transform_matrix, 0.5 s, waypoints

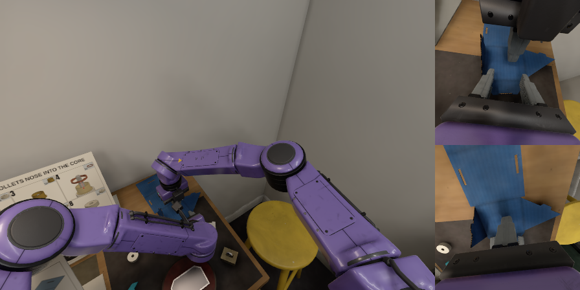R 567 -41 32, 0 0 -100, 32 -95 0, 0. L 511 -47 19, 75 13 -65, 17 -98 1, 56. Base. Camera 126 -30 664, 72 -28 -64, -36 -93 0
right matrix: 0.949 0.316 -0.003 0.567 0.316 -0.949 -0.002 -0.041 -0.003 0.001 -1.000 0.032; gripper: 0.000
left matrix: 0.640 0.173 0.749 0.511 0.117 -0.985 0.128 -0.047 0.759 0.006 -0.651 0.019; gripper: 0.056
base: 0.000 0.000 0.000

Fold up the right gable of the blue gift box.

right matrix: 0.949 0.316 -0.003 0.569 0.316 -0.949 0.001 -0.039 -0.003 -0.002 -1.000 0.017
left matrix: 0.658 0.173 0.733 0.512 0.116 -0.985 0.128 -0.046 0.744 0.000 -0.668 0.008
base: 0.000 0.000 0.001
